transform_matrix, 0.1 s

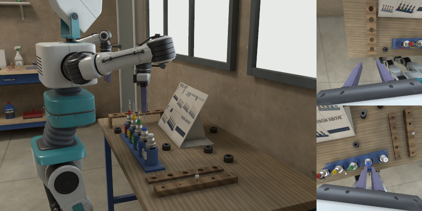R 342 -146 235, -1 -1 -100, -50 -86 1, 14. L 350 409 293, 0 0 -100, -2 -100 0, 54. Base. Camera -201 -1365 580, 44 87 -24, 89 -45 -1
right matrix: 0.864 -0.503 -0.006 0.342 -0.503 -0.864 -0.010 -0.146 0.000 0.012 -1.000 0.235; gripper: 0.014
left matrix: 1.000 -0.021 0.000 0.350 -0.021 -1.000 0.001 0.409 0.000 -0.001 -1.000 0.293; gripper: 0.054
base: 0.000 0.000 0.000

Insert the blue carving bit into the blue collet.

right matrix: 0.865 -0.502 -0.001 0.342 -0.502 -0.865 -0.002 -0.142 0.000 0.003 -1.000 0.221; gripper: 0.000
left matrix: 1.000 -0.021 0.000 0.350 -0.021 -1.000 0.000 0.409 0.000 0.000 -1.000 0.293
